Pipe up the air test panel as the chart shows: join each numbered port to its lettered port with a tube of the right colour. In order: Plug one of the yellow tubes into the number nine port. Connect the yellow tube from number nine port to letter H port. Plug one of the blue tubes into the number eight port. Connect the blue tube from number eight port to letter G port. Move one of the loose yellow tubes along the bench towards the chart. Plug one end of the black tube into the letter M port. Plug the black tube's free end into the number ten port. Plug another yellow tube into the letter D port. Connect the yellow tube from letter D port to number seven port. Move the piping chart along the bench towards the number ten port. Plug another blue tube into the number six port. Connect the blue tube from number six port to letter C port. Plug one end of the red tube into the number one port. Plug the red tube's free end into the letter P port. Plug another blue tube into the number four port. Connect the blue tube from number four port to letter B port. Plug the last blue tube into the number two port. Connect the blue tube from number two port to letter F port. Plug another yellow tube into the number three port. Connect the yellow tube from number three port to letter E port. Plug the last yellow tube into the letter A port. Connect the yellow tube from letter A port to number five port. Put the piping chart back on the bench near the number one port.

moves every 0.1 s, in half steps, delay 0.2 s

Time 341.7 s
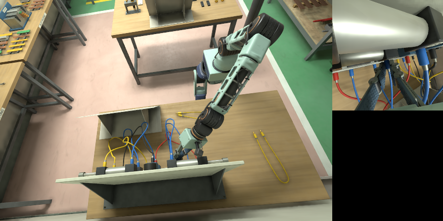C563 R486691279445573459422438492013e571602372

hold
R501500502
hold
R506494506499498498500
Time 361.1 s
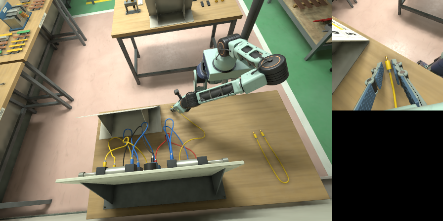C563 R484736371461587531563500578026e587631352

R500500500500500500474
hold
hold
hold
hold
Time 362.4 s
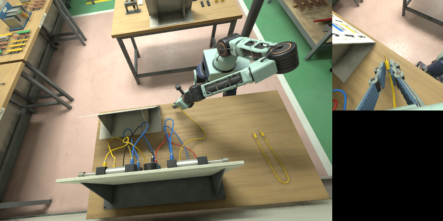C563 R488721368458587527555501583013e593623359

R550448466503462501500
R545458464503462501500
R540466463504460501500
R534472463504462499500
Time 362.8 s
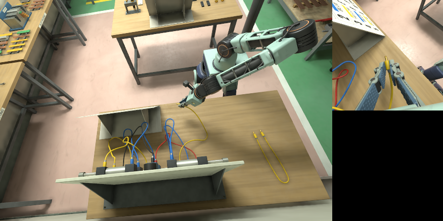C563 R499708362451586515530500595013e608613374

R530474464504462499500
R529476462504462499500
R529478461504462499500
R526480459504462499500
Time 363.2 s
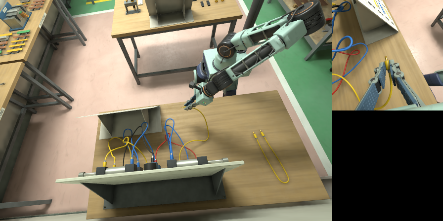C563 R506701354449586503501497600013e613605386

R524480460504462499500
R522482461503462501500
R522482459504460501500
R522484459504462501500
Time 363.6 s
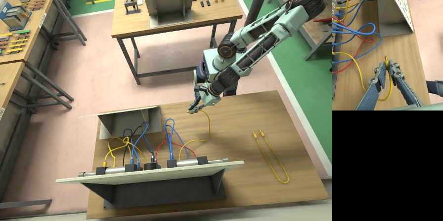C563 R512697345450586491473494596013e611598396

R520486459504462501500
R520486459504462501500
R517486458503462501500
R515486457503462501500
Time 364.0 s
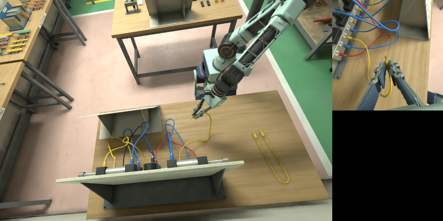C563 R517693336453586480446491584013e606592403

R514488455503460501500
R510488454503462501500
R507490453503462501500
R505492452503460501500
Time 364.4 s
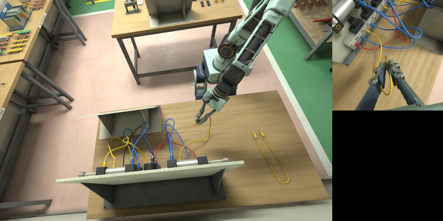C563 R520691327460586469425488565013e597587408

R501492449503460501500
R496494446503462501500
R492496446501462502500
R489500443500460500500
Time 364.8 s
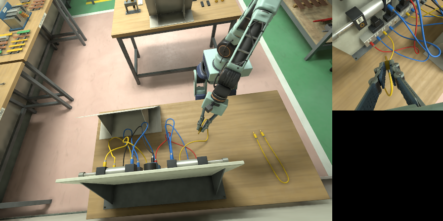C563 R520689316468586461410485540013e584584408

R483502438500460500500
R480506435500462500500
R479506431498464501500
R482506436496468501500
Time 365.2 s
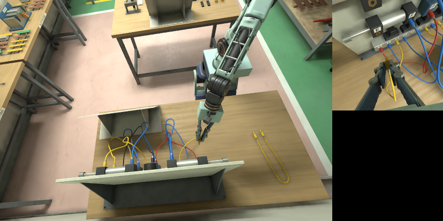C563 R517688303480587454402484512013e574585401

R488506445496476501500e477522457
R493506462496486499500e487516468
R498504482e494506487
Re497500499
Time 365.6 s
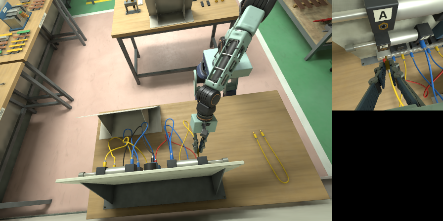C563 R514689290489586450402483492013e566590390

hold
hold
hold
hold
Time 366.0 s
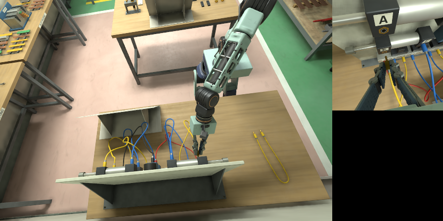C563 R514690289490585449402483491013e565590389

R502502493
R503504484503500501500
R503502484
R502500487
R501498489
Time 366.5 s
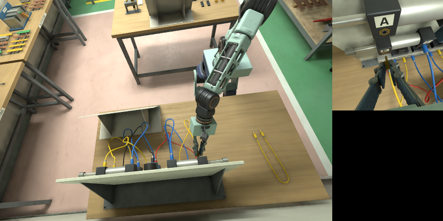C563 R514690287490586449402483491013e566591387

R500500487
R502498480498500501500
R502500476
R504496469
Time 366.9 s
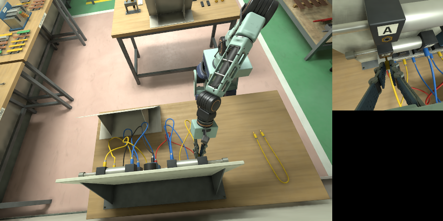C563 R514690285489586450402483491013e566593385

R504494467
R504494469
hold
R502500489
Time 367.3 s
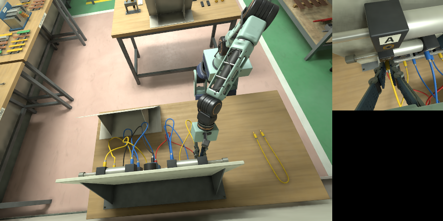C563 R514690282489587451402483491013e567595382

R500502500
R501502502
R499502504
hold
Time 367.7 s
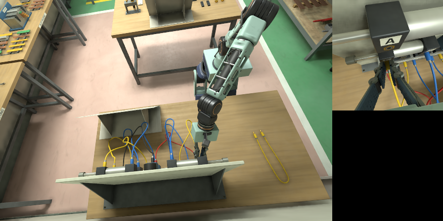C563 R515690282489586450402482491013e566594383

hold
R501502502502500499516
hold
R501500502
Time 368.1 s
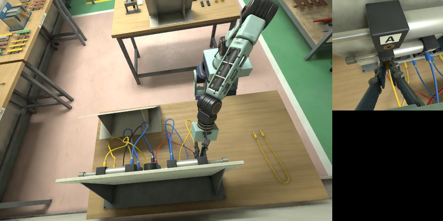C563 R514690282489585449402482491013e566593384

hold
hold
R503488509500494500500
R510470524502484499500
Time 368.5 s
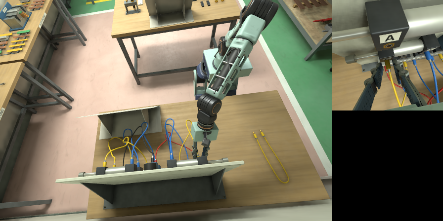C563 R515690282489586449402482491029e566593384

R518450540504476499500
R524440551506472500500
R534478543509474508500
R548536528510476516500
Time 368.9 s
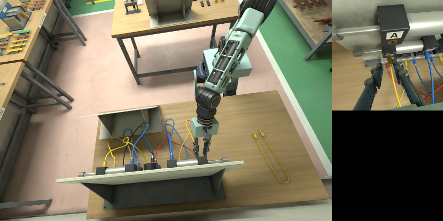C563 R517684287495586450403483481029e565590390

R554580509509476520500
R549594500507474521500
R545590502506470517500
R544582506504466511500
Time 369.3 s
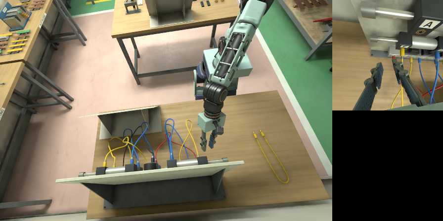C563 R526689294495589454411475462029e567588394

R537562509502464506500
R534548512503462501500
R532536514503462497500
R530530515504462494500e471510489
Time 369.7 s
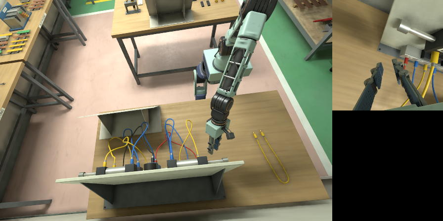C563 R535706294497590456426469441029e565590389

R527524516504462494500
R524520515504462494500
R524516515506462494500
R524512515508462493500
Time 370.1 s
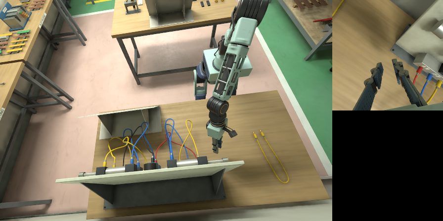C563 R542713297512591460445472421029e559592387

R524510515508462493500
R527510516506464494500
R529510516507462496500
R530508515509462495500
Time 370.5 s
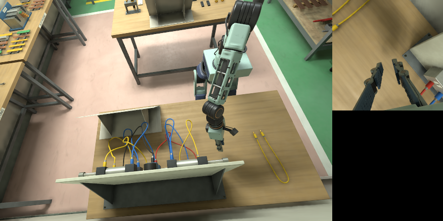C563 R547716301526592470469479407029e554595384

R533506516509462497500
R536506517509464497500
R540504518508464497500
R542504517508462499500
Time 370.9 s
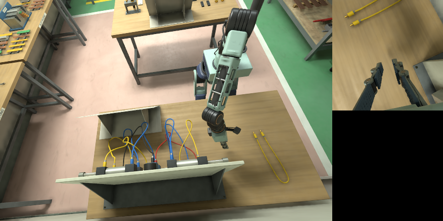C563 R553718304535592485496485401029e552598379

R544500519506462500500
R547498520507462502500
R550498521507464502500
R556498521507464502500e532506487
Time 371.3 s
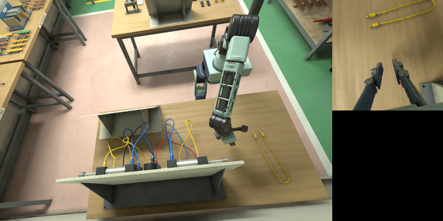C563 R563719308538592501524491403029e554601376

R556494521505462502500
R560492522505462502500
R560492520503462503500
R559494518503462503500
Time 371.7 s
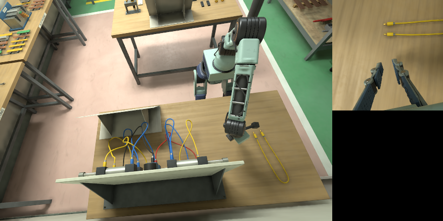C563 R574718313534593515550496414029e560602373

R556494517503462503500
R554496515503462503500
R553498512504462501500
R548500509504462501500
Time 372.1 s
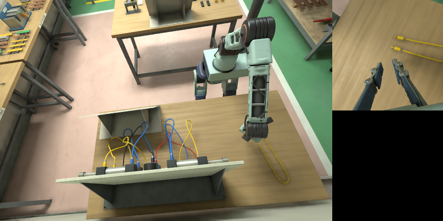C563 R587716317525593526573499432029e566603372

R544500506502462499500
R544500504502462499500
R542502500504462499500
R539506497504462499500
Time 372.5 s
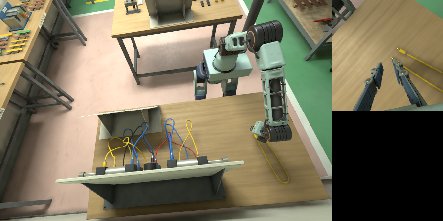C563 R598716319516593534589501455029e572606369

R537508496503462497500
R535510497503462497500
R532516495504462499500e535532479
R530524496504462501500e539536478
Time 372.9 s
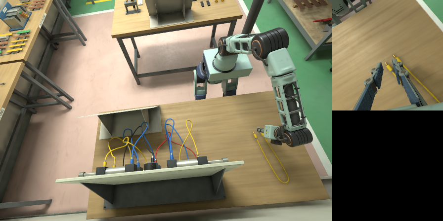C563 R606717319506592540599501483029e578611364

R524534496504466501500e530538477
R516540497504474499500e522538478
R508532499504486499500
hold
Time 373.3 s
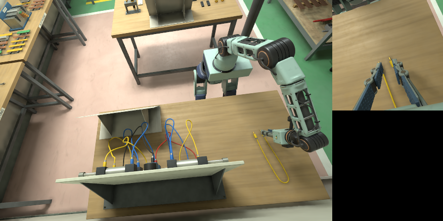C563 R613722318494590543599501511029e585619359

R500502500
hold
hold
R501510504497500499500
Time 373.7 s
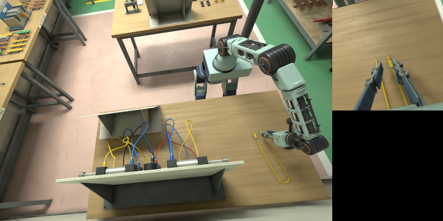C563 R614726318492589544599501517029e586623357

R505526509496500499500
R507536508496500499500
R506538504
R503532503
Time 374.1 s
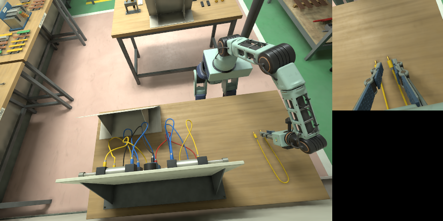C563 R614729319492590543599500517029e586622357

R503524501
R501514502497500499500
R500506500
hold
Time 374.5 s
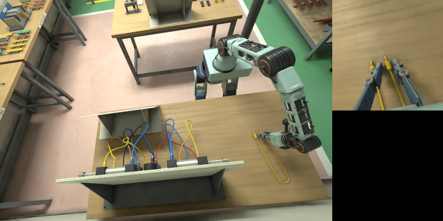C563 R615735319492590542599500517029e587625356

hold
R500500500500500500490
R500500500500500500490
R500500500500500500472
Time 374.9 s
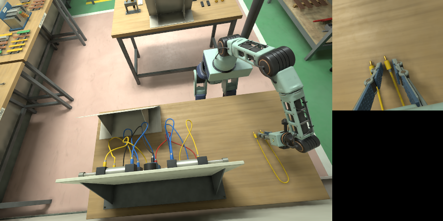C563 R615736319493591541599500517029e587625356

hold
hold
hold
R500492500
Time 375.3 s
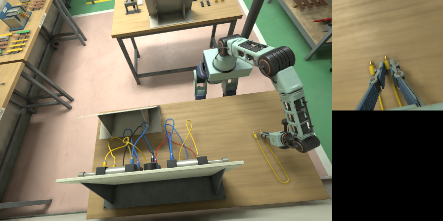C563 R615736319493591541599500517013e587624356

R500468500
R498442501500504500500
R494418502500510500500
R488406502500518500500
